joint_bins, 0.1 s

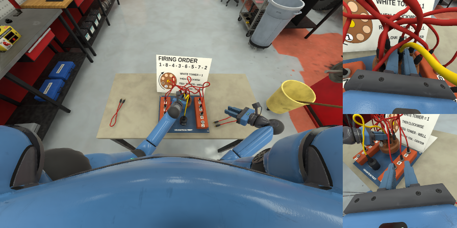R joints 53 -1 114 67 -105 109, 429 -348 222, 66 61 -44, 68 -73 0, 23. L joints -35 7 88 159 31 23, 595 -89 134, 84 -35 -41, -38 -92 0, 14. Torso joints 806. Base. Head 0 63. Camera 89 2 832, 46 0 -89, 0 -100 0

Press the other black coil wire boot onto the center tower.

128 128 128 128 128 128 64 128 128 128 128 128 128 0 128 128 128 128 128 128
